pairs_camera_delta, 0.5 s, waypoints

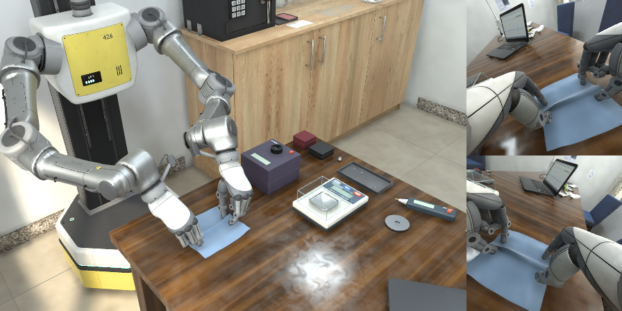R -103 208 1125, 23 69 68, 64 42 -64, 16, tips 15 28 134, 16 74 135, 6 47 80, -11 43 71. L -15 167 1186, -20 89 40, -64 -43 64, 5, tips 16 -36 132, 17 -67 133, 7 -47 76, -11 -43 68. Camera 1555, -3 -83 -55

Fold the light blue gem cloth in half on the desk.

R: position x=-1 y=+3 z=+2 rotation rx=+0.2 ry=-0.1 rz=+0.3 grip=-16 thumb thumb_x=+1 thumb_y=+12 thumb_z=-3 index index_x=+1 index_y=-12 index_z=-3 middle middle_x=+1 middle_y=+0 middle_z=-6 ring ring_x=+0 ring_y=+0 ring_z=-6 | L: position x=+0 y=+1 z=+0 rotation rx=+0.0 ry=-0.1 rz=+0.1 grip=-5 thumb thumb_x=-1 thumb_y=-4 thumb_z=+0 index index_x=+0 index_y=+4 index_z=+0 middle middle_x=+0 middle_y=+0 middle_z=-5 ring ring_x=+0 ring_y=-1 ring_z=-5
